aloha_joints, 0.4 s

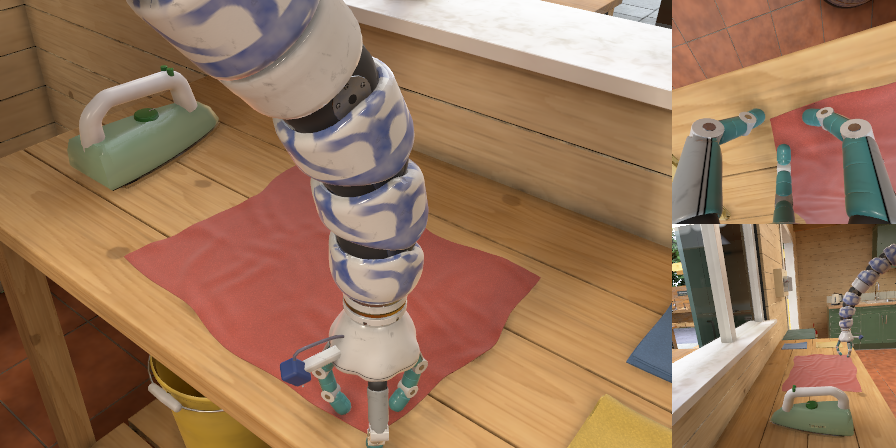R joints 20 29 -24 -12 -4 -13 -59, 749 -33 15, 0 0 -100, 1 100 0, 50, tips 0 -33 146, 28 16 146, -29 16 146. Torso joints 815. Camera 679 -536 610, 6 82 -57, 100 -7 -1
[0.347, 0.503, -0.417, -0.208, -0.072, -0.232, -1.021, 0.35, 0.000, -0.033, 0.146, 0.028, 0.016, 0.146, -0.029, 0.016, 0.146, 0.815]

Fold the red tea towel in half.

[0.338, 0.501, -0.415, -0.205, -0.078, -0.234, -1.013, 0.27, 0.000, -0.027, 0.146, 0.023, 0.013, 0.146, -0.023, 0.013, 0.146, 0.815]
